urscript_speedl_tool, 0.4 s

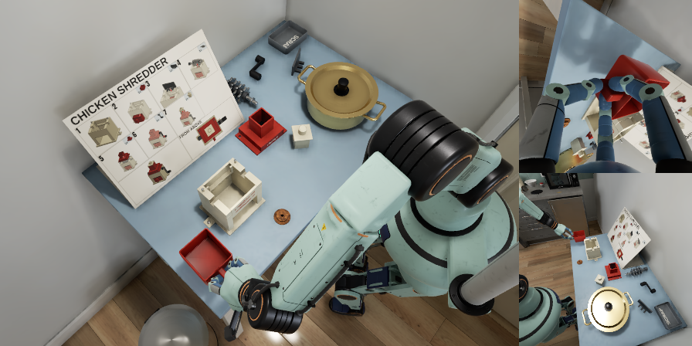R -79 875 208, -41 82 40, -57 -57 59, 11, tips 0 -13 145, 12 7 146, -12 6 146. Base. Camera 961, 0 88 48, 100 0 0

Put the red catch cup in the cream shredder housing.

speedl(in_tool([-0.095, -0.094, -0.093, 0.02, -0.06, 0.08]), a=5)
rq_move(255)
set_thumb([0.000, 0.000, 0.000])
set_index([-0.003, 0.003, -0.001])
set_middle([0.000, 0.000, 0.000])
set_base([0.000, 0.000, 0.000])
